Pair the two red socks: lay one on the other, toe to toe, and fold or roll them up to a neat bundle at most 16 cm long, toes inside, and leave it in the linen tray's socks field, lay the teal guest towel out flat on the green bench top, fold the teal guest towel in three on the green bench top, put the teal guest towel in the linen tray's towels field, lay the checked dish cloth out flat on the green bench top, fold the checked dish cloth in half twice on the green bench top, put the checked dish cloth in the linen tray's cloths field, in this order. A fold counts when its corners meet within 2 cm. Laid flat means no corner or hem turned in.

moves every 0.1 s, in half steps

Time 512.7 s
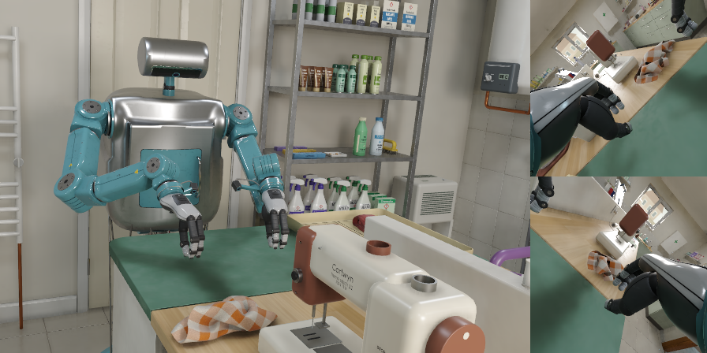C512 R467614556514597479552474418031t515523625i521570625m504570625e383598613 L516615583508597476471525592030t515476624i521431625m504430625e511609680

R494500499 B500501502
R491502496500502500500 B500501504
R489502495 B500500505
R485500495500504500500 B500500506
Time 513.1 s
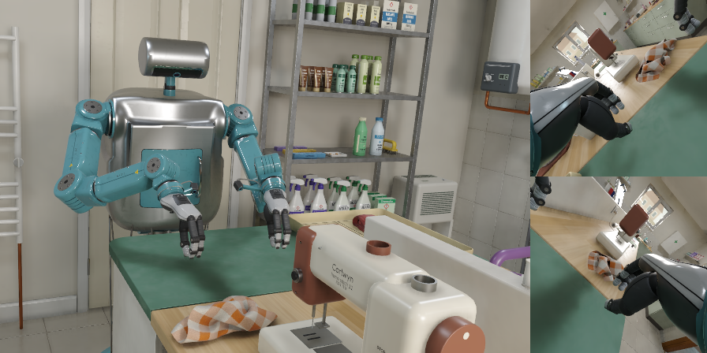C512 R467614556514597478552474419031t515523625i521570625m504570625e383599612 L517615584508597476470525592030t515476624i521431625m504430625e511609681

R480500495 B500500508
R480500494500504500500 B500500509
R476500494500504500500 B500500510
R471502491500506500500 B500500512
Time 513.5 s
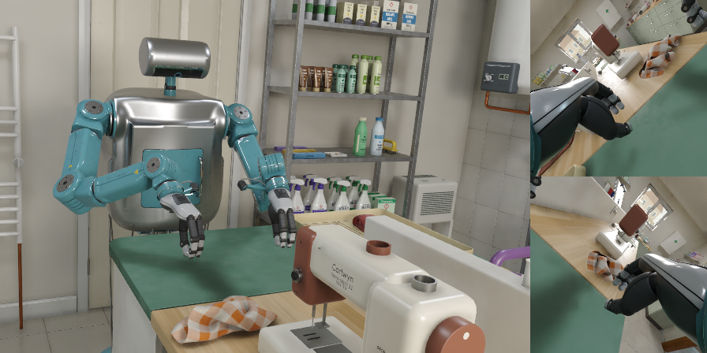C512 R467614556514597478552474418031t515523625i521570625m504570625e383599611 L521615587509597476468525591030t515476624i521431625m504430625e512609684

R469502490500506500500 B500500513
R467500489500506500500 B500500514
R465500489500506500500 B500500516
R460500489500508500500 B500500517
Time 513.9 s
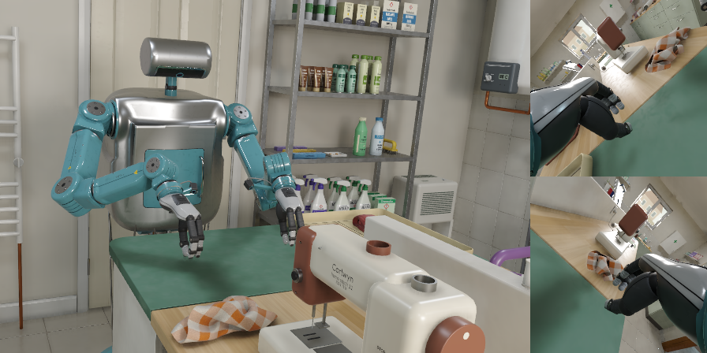C512 R467614556514597478552474418031t515523625i521570625m504570625e382600610 L527615591510597477463525590030t515476624i521431625m504430625e514609688

R458500489500508500500 B500500518
R455500486499508502500 B500500519
R454502487500508500500 B500500520
R452500485500508500500 B500500520
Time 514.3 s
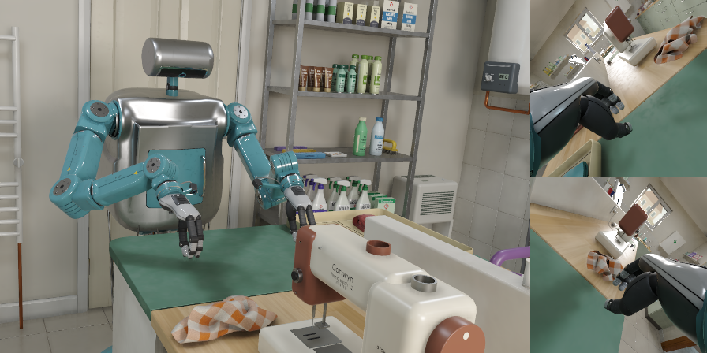C512 R466614556514596478551474418031t515523625i521570625m504570625e382601608 L534615598511597477458525587030t515476624i521431625m504430625e515609693

R450500485502508501500 B500500521
R449500486502510501500 B500500522
R448500487500510500500 B500500523
R446500485500510500500 B500500523
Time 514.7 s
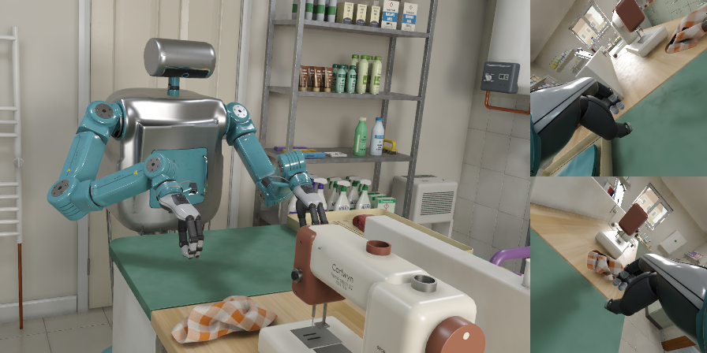C512 R466614557514597478551474418031t515523625i521570625m504570625e381602605 L542615606513597478452525584030t515476624i521431625m504430625e517609700

R445500482500510500500 B500500523
R444502483500510500500 B500500523
R443500484500510500500 B500500524
R442500484500510500500 B500500524
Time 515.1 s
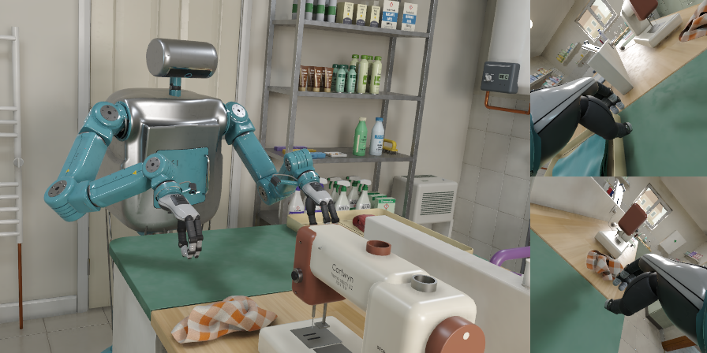C512 R466614556515596478551474418031t515523625i521570625m504570625e380602603 L550615615514597479446525581030t515476624i521431625m504430625e518609707

R443500486500510503500e453488498 B500500524
R443500485500510503500 B500500524
R443500484500510500500 B500500524
R445502484500510500500 B500500524
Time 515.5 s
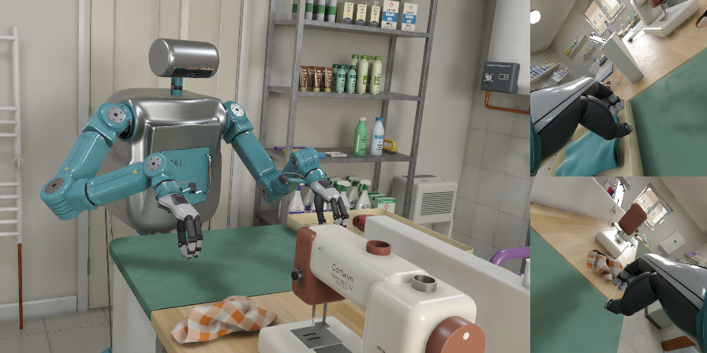C512 R466614556514597478552474418031t515523625i521570625m504570625e378600600 L557615625516597480441525576030t515476624i521431625m504430625e518609714

R447500484500510500500 B500500523
R445500485500510500500 B500500523
R447500485500510500500 B500500522
R449500486500510500500 B500500522
